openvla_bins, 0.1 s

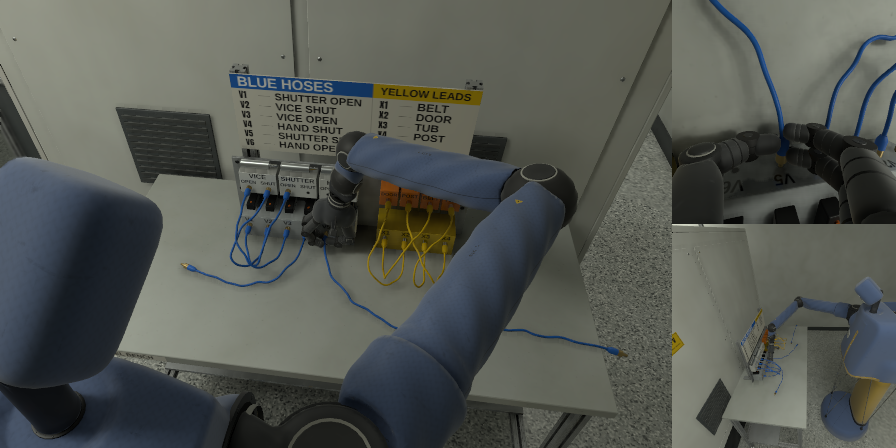R -34 49 1412, -23 59 77, -97 -24 -9, 3, tips 0 -15 158, 15 8 161, -15 13 160. Base. Camera 1073, 0 -71 -71

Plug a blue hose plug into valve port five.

128 128 128 128 128 128 0 128 128 128 128 128 128 128 128 128 128 128 128
